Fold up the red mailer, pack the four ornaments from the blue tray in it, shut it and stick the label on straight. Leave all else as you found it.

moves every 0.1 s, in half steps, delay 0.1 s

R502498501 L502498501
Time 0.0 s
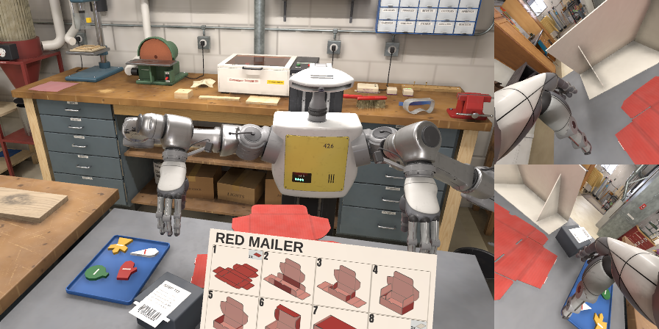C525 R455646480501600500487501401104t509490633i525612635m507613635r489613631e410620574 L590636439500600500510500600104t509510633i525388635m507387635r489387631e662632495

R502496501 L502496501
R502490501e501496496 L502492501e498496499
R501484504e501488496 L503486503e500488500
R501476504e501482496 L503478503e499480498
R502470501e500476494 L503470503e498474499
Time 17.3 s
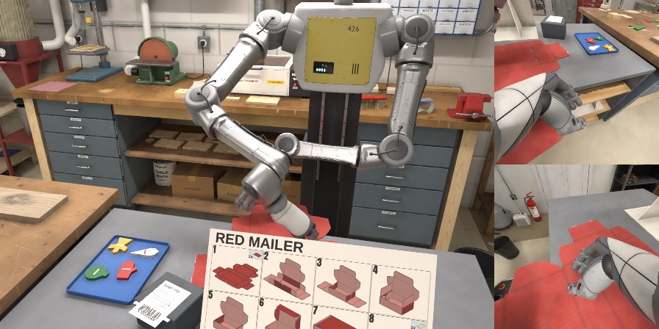C525 R540671495519583552569526433027t515529634i525572635m507572635r489573631e468590555 L495670544449580533528479594026t515470634i525428635m506428635r489427631e617628549

R499510504r499501501 L531506506e529506498
Rr499502502 L541500513e538508502
Rr498503502 L548500522e544510508
Rr498505502 L559502527r499500500e555512512
R499506504r498507503 L570504528e563514511
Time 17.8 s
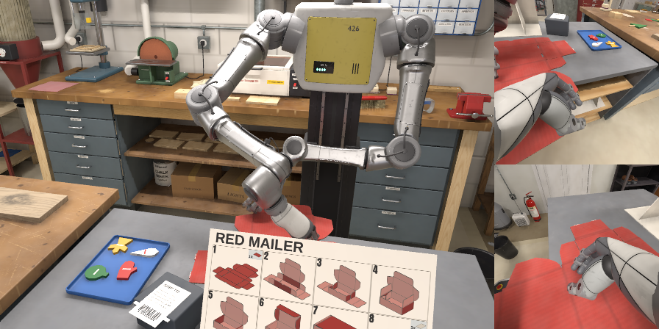C525 R541672495519584551569525432027t515529634i525572635m507572635r490569630e468591555 L501672546449579533529480594026t515470634i525428635m506428635r490428631e625630551

Rr498508503 L579506530r498499500e572512513
Rr498509504 L585506528e579508515
Rr499511504 L589504523e584500512
Rr499512504 L594502515r499499501e590494508
Rr499513504 L593500507e591490506
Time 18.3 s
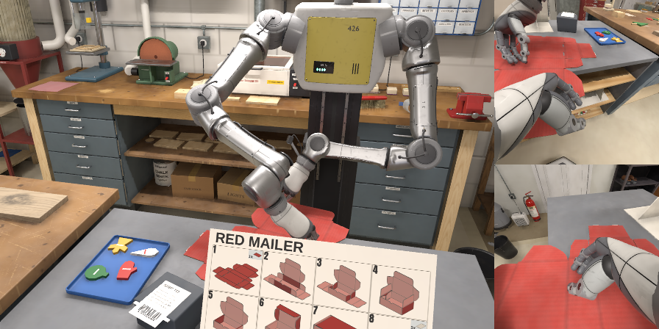C525 R540672495519584551569525432027t515529634i525572635m507572635r488568630e468591555 L523673554449580532528480594027t515471634i525428635m506428635r488427631e645632555

Rr499513504 L594500501e593484505
Rr499513504 L593502493e592476501
Rr499513504 L591504485e591468499
L589502477r499497501e588462496
Rr498512504 L588502473e586456495
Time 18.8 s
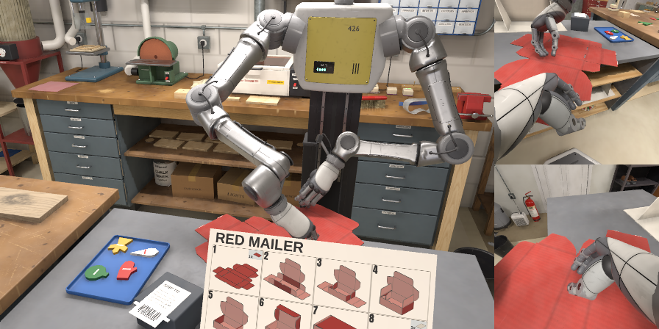C525 R540672495519584550569525432027t515529634i525572635m507572635r489572631e468591555 L547672554449580532529480594027t515471634i525428635m506428635r489429631e669627556

L586502466r499496501e581452492
L584502458r499495501e576448489
L577502449e569444487
L572504445r499494501e560442485
L568506439e553444483
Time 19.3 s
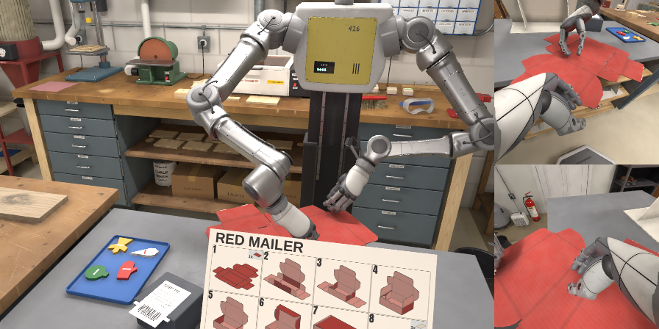C525 R541671494519584550569525432027t515529634i525572635m507572635r489574631e468591555 L570672544449579533529480594027t515471634i525428635m506428635r489430631e690614554

L567508434r499492502e547444481
L563506428e538444479
L558504426r498490503e530446475
L551504421r498489503e521452471
L543504417e512454468
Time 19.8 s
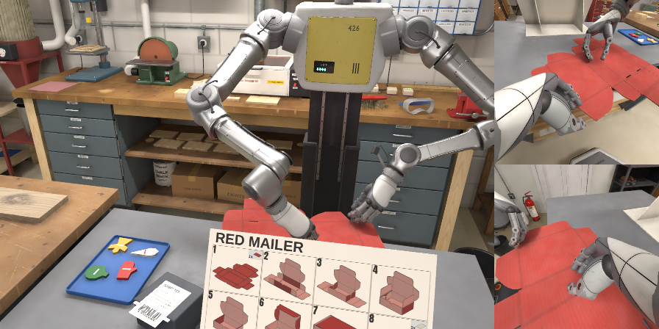C525 R540671495519584550569525432027t515529634i525572635m507572635r488572631e468591555 L586672527449579533529480594027t515471634i525428635m506428635r489431630e702599549

Rr499512503 L536498415r497488503e504454463
L533492410r497487503e501452458
L525492410r498488503e491458455
L518494408e485462452
L510498408e473468449
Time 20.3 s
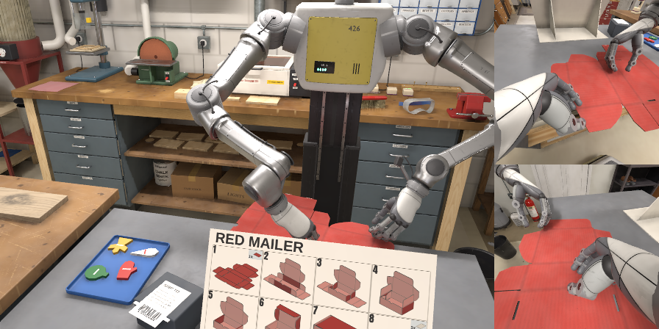C525 R541671494519585550569525432027t515529634i525572635m507572635r489573631e468591555 L595671504449579533528479594027t515471634i525428635m506428635r487425632e703587539

L501502408r500493501e467472447
L495502408r500494501e457474443
Rr499509503 L489500408r500494501e450474441
Rr499508503 L480500408r500493501e442476439
L471500412e434480442
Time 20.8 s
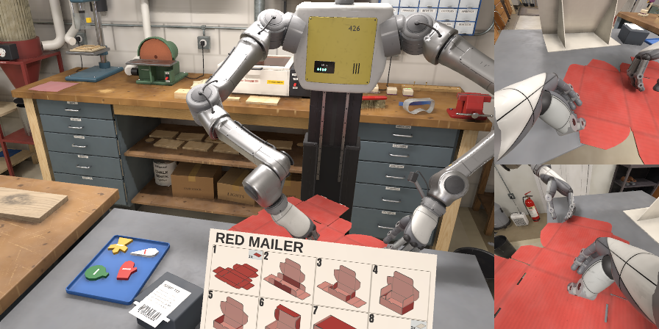C525 R541671494519585550569525432027t515529634i525572635m507572635r489575632e468591555 L596671479449579533529479594027t515471634i525428635m506428635r488426632e694579525

Rr498508503 L465500418r500493502e428480443
Rr498508503 L458500423e420480445
Rr498508503 L453500430r500494502e415482449
L451500435r500493502
L448500442
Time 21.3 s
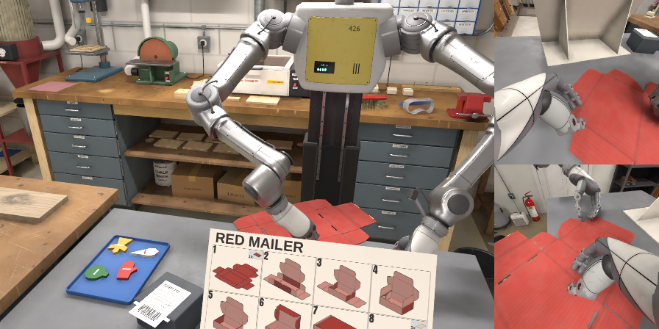C525 R541671494519585550569525432027t515529634i525572635m507572635r488573632e468591555 L586671457449579533529479594027t515471634i525428635m506428635r488427632e674573510

L446502449
Rr499510502 L446502457
L449502465r500492501
L452502470
Rr499511503 L455502473
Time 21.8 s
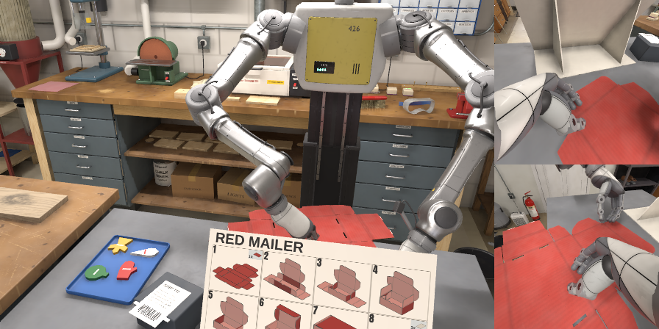C525 R540672495519584550569525432027t515529634i525572635m507572635r488572631e468591555 L573671443449579533528479594027t515471634i525428635m506428635r489428631e651568501

L459502478
L460502482r500493502
Rr499512504 L461502486r500494502
L463500487r500495502
L476502494r500497501
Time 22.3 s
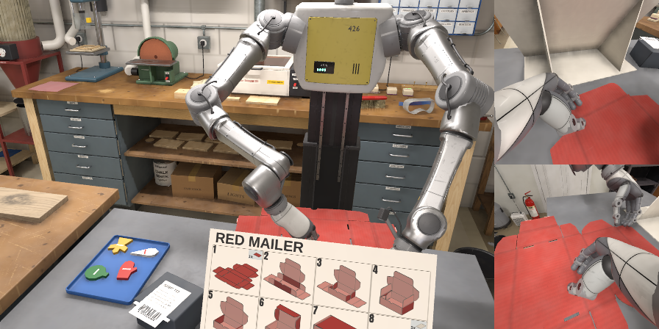C525 R540672495519584550569525432027t515529634i525572635m507572635r488572631e468591555 L563671436449580533528480594027t515471634i525428635m506428635r489424631e633569500

Lr500497501
Rr499513503 Lr500498501
Lr500498501
R500508508 L500500506r500498501
R500484506r499514504 L502484508r500498501
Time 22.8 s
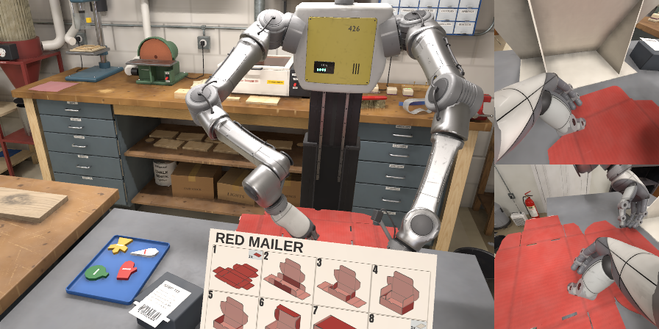C525 R540672495519584550569525432027t515529634i525572635m507572635r489571631e468591555 L559671434449580532528480594027t515471634i525428635m506428635r489425632e628569500

R499460504504500499500t500498500i500502500m500502500r499515503 L507466509r500499501
R487460499507510494500r500507501 L515464525r500502499
R474478495509522489500r501494498 L518472551r500503499
R463492496508528485500t500498500i500503500m500502500r501492498 L517478570r500503499
R461498494510530485500r500493498 L517484576
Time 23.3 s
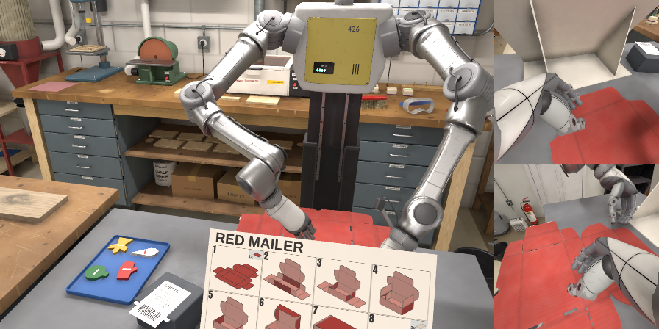C525 R537665494527581552564526428030t515527634i525573635m507574635r488584634e463588557 L561664439449580532528480594027t515471634i525428635m506427635r489426632e641563499

R461500494510532485500t499497500i500503500m500503500r500499499e483508521 L516488579
R463502494510530485500m500502500r500500499 L515492577502502501500
R463502494510530485500t499496500i500503500m500503500r500503500 L515492577502504501500e553514518
R463502496511530487500t500498500i500501500m500501500r500501500 L514494579e547514520
R464500498509530487500t499496500i500504500m500504500r500503500 L515492577e546514523
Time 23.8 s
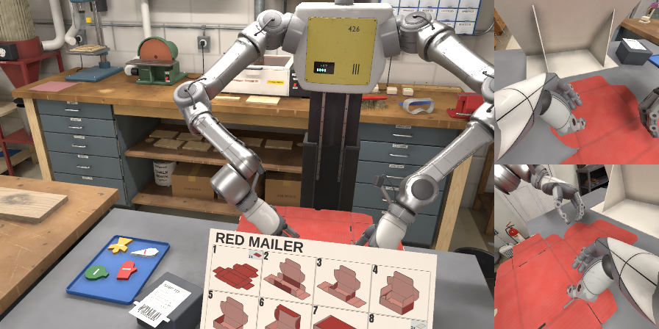C525 R528665492552570548545525414038t514524634i525578635m507578635r489579631e457591565 L565660458450580532528480594027t515471634i525428635m506427635r489427632e665569505

R466498497508530485500t500499500i500501500m500501500r500501500 L517490574e544514523
R467498495508530485500t499496500i500504500m500504500r500504500 L509496576502500501500e533522522
R467498495510530485500t500499500i500501500m500501500r500501500 L499504577504496501500
R467500493510532485500t499496500i500504500m500504500r500504500 L490508575504494501500
R471498492508532485500t500499500i500501500m500501500r500501500 L489506574504494499500
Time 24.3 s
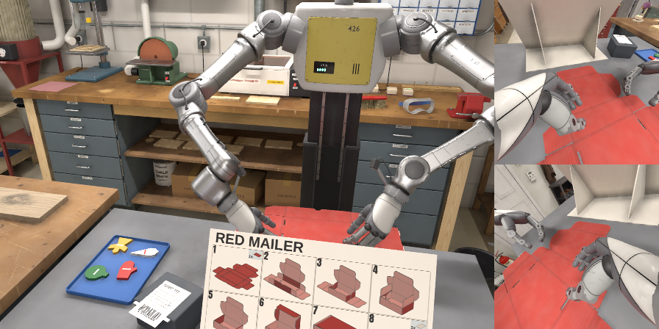C525 R519664489573558536523529407046t513520634i525582635m507582635r489582632e453593573 L568659478449580532527479594027t515471634i525428635m506427635r489427632e677575512

R471498494511530487500t499496500i500504500m500504500r500504500 L492506575504494499500
R471496494511530487500t500499500i500501500m500501500r500501500 L494506576504494501500e507530519
R471494494508530485500t499496500i500504500m500504500r500504500 L494504576504494501500e505528517
R473494493508530485500t500499500i500501500m500501500r500501500 L492502575504494499500
R474496495510530485500t499496500i500504501m500504500r500504500 L490504575504494499500
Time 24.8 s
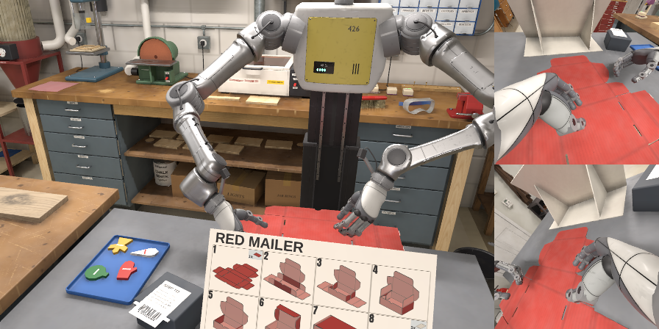C525 R512663485588544517500536407053t513516634i525585635m507586635r489586632e449595580 L565660498447579532521476595027t515471634i525428635m506427635r489427632e681585519

R476494494510530485500t500499500i500501500m500501500r500501500 L490506575504494501500
R476496494508530485500t499496500i500504500m500504500r500504500 L492508575504496501500
R475494492509530487500t500499500i500501500m500501500r500501500 L490512575e491536519
R475494491511532487500t499496500i500504500m500504500r500504500 L489516574502500499500e486536518
R474494489510532485500t500499500i500501500m500501500r500501500 L488520570e484542525
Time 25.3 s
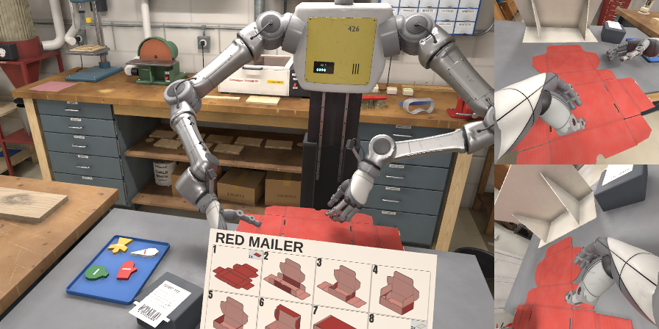C525 R505662482595532497482545413061t512512634i525590635m507590635r489590632e446594586 L563662516446578531516473595027t515471634i525428635m506427635r489427632e681596526

R476494488508530485500t499496500i500504500m500504500r500504500 L489530549500500500500e486538523
R480494489509528487500t499495499i500505500m500505500r500505500 L492538523
R495498491506518492500 L500532506
R510502493 L502522501
R519506495t500499500 L504518499
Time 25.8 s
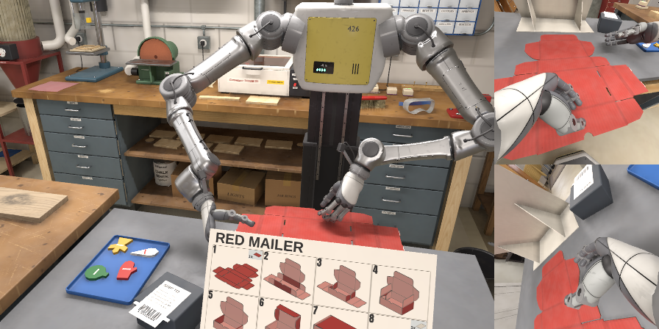C525 R498660477594521472465556425073t511506634i525596635m507596635r488596632e443590586 L560670529446578531516473595027t515471634i525428635m506427635r489427632e678606532

R518508497500500500500 L504518499
R513504501 L504518499
L502516499r500499500
L501510502
hold
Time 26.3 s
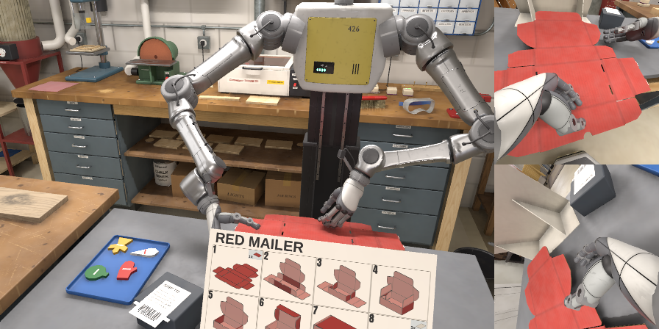C525 R502662476594520472465557425075t511505634i525596635m507596635r488597632e444590584 L560675528446578532516473595027t515471634i525428635m506427635r489428631e678608534

hold
hold
hold
hold
L501500502
hold
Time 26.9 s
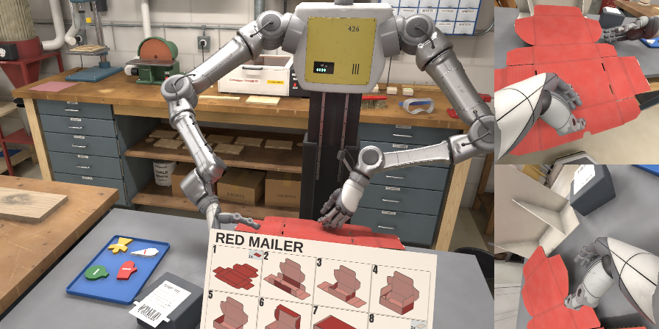C525 R502662476594520472465557425075t511505634i525596635m507596635r488597632e444590584 L560676528446578531516473595027t515471634i525428635m506427635r489427631e678608534

hold
R510502485 L501500502
R523504471e523504462 L500502500
R542500474 L502502499
R555496481
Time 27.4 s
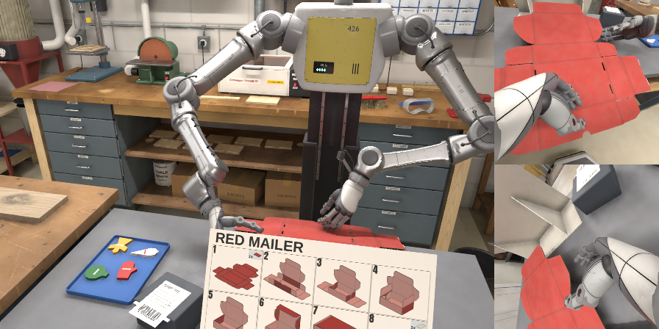C525 R505663472594520472465557425075t511505634i525596635m507596635r488597632e447591581 L560676528446578531516473595027t515471634i525428635m506427635r489427631e677608534

R563494489
R564494492
R565498494
R560500493 L502496501
R536500496 L504482499e500484485
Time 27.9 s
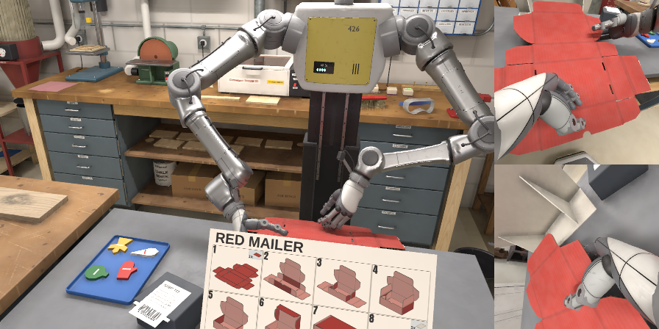C525 R522662469594520472465557425075t511505634i525596635m507597635r488597632e452581564 L560676528446578531516473595027t515471634i525428635m506427635r489427631e677608535

L505466496
R501496504 L503458497
L507454496
L536452486
L566452475t500503500i500497500m500498500r500498500e559436488
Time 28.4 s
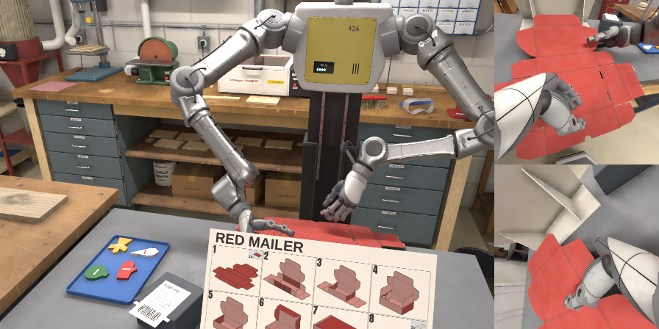C525 R524663469594520472465557425075t511505634i525596635m507597635r488597632e454578560 L562667526446578531516473595027t515471634i525428635m506428635r489427631e680603531

L577462470493502498500e563436497
L573476465482502495500m500498500r500498500e557452509
L568490460475502492500t499504500i500496500m500496500r500496500e546466516
L563498458470502490500t500502500i500498500m500498500r500498500e539476520
L562502454468502490500t499505500i500495500m500495500r500495500e534484524
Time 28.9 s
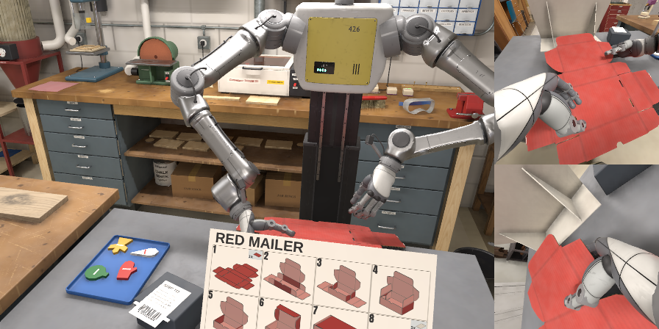C525 R525663469594520472465557425075t511505634i525596635m507597635r488597632e454578560 L582660516450584520516486598035t514475634i525423635m506424635r489423631e695590533

L559506452468502490500t500502500i500498500m500498500r500498500e530488525
L554516449473500491500t499505500i500496500m500495500r500495500e522494521
L545524446478500494500t499505500i500495500m500495500r500495500e513500515
L528538442e499510504
L512544445e486516496
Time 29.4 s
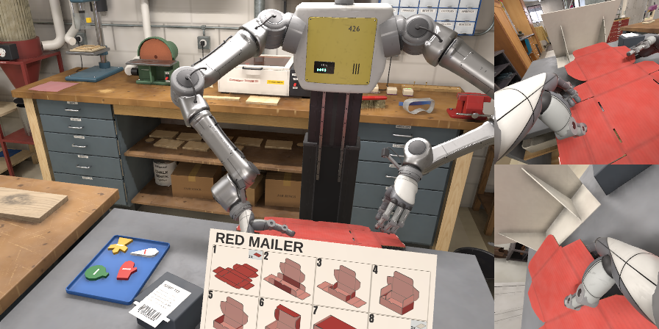C525 R525663469594520472465557425075t511505634i525596635m507597635r488597632e454578560 L597664500457590499517509598048t513481634i525417635m506417635r489416631e703587539

L503540468498500501500t500501500m500499500r500499500e483522499
L502532491
L503532503
L501530504
L501520504
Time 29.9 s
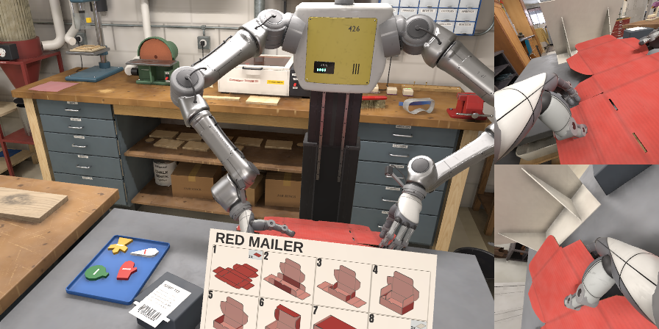C525 R525662469594520472465557425075t511505634i525596635m507597635r488597632e454578560 L598674494457590498518511598051t513483634i525416635m506415635r490415630e701592540

L501518504
hold
Li500499501
Lr497499503
hold
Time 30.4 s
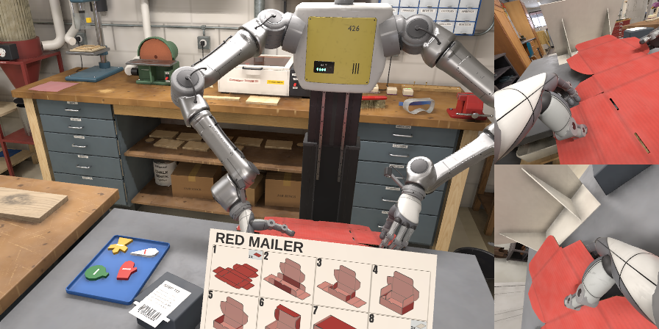C525 R525663469594520472465557425075t511505634i525596635m507597635r488597632e455579560 L598674494458590496517513598051t513483634i525416636m506415635r491415630e700593541

R499498498
Lr496498503
hold
Li501500499
Lr496497503
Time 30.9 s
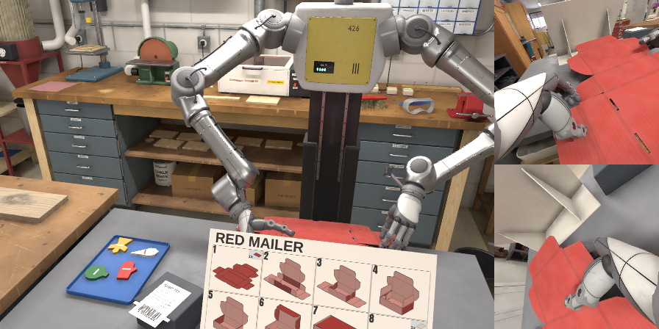C525 R524662469594520472465557425075t511505634i525596635m507597635r488597632e455579560 L598674494458591495517513598052t513483634i525415636m506415635r490416631e700593541

Lr495497503
L501512502
L500500500
L499486498i499500500r496496502
L501470498e503470481
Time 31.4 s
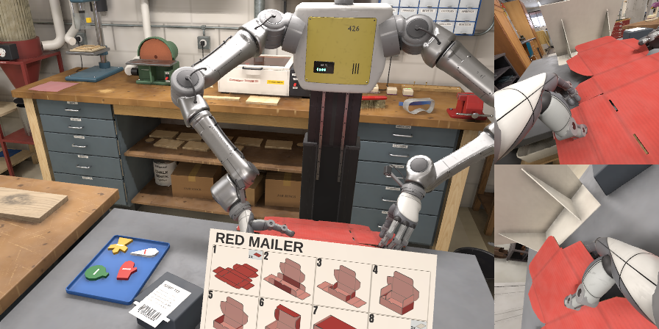C525 R524663469594520472465557425075t511505634i525596635m507597635r488597632e455579560 L598673493458591496518512598051t513483634i526415635m506415635r487416633e700593540

L497460505502504501500t500502500i500499500m500498500r501497499
L495462518501512498500r503500498
L493474527498520494500t499503500i500497500m500497500r503499498
L489490534496528495500t500503500i500496500m500497500
L484498538496534493500r501498500
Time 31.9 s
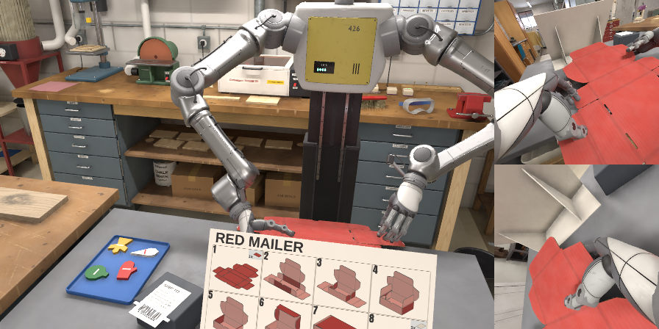C525 R524662469594520472465557425075t511505634i525596635m507597635r488597632e454578560 L596666497460592501528511595056t513485634i525413635m506413635r488412632e702585537

L482500540498536492500t499504500i500496500m500496500r501496500
L483500542498534492500t500503500i500498500m500498500r500497500e489480474
L485498544496534493500t499505500i500495500m500495500r500495500e486478473
L483498542496534493500t500502500i500498500m500498500r500498500
L482498540496534493500t499504500i500496500m500496500r500496500
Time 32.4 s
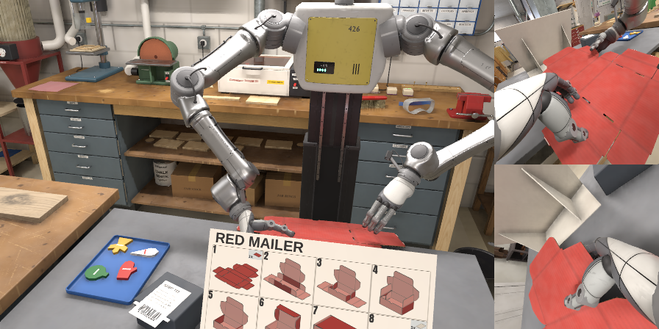C525 R524663468594520472465557425075t511505634i525596635m507597635r488597632e454578560 L592666507467594509555512582065t512490634i525408635m506408635r489407632e701580532

L482498540498534492500t500502500i500498500m500498500r500499500
L484500540497534490500t499505500i500495500m500495500r500496500
L484502540495534491500t500502500i500498500m500498500r500498500
L482500540496534493500t499504500i500496500m500496500r500495500
L483500542498536492500t500502500i500498500m500498500r500498500
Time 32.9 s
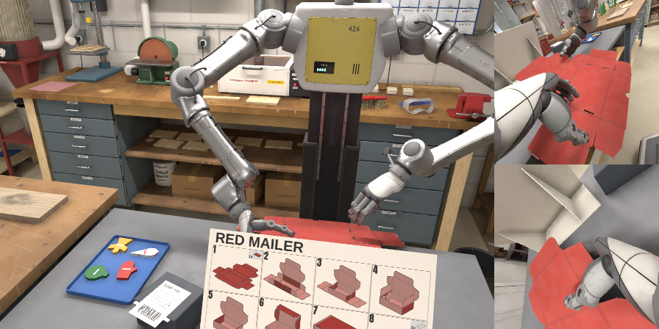C525 R524663468594520472465557425075t511505634i525596635m507597635r488597632e454578560 L587667520480597514582509557076t511495634i525403635m506403635r489402632e695576524

L483500542498534492500t499505500i500495500m500495500r500495500
L480502541496534493500t500502500i500498500m500498500r500498500e448474454
L478502541496534493500t499505500i500496500m500495500r500495500e443474454
L478504541494534493500t500502500m500497500r500498500
L476508542493534496500t499505500i500495500m500495500r500495500
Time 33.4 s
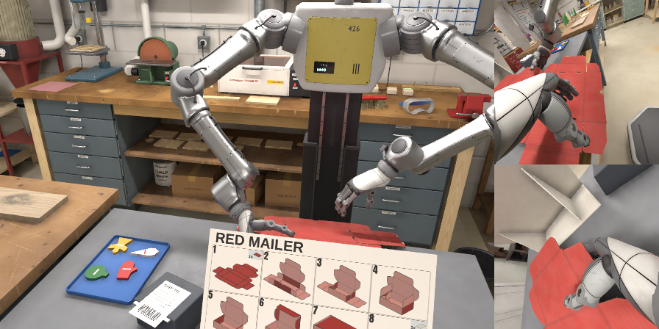C525 R524663468594520472465557425075t511505634i525596635m507597635r488597632e454578560 L582668531491599514596505527088t510501634i525397635m507397635r489396632e683570514

L473510543491534498500t500502500i500498500m500498500r500498500
L470510542491534498500t499505500i500496500m500495500r500495500
L470510540491534498500t500503500m500497500r500497500
L470512542493534498500t500503499m500496500r500496500
L471512544493534498500t500502499i499497500m500497500
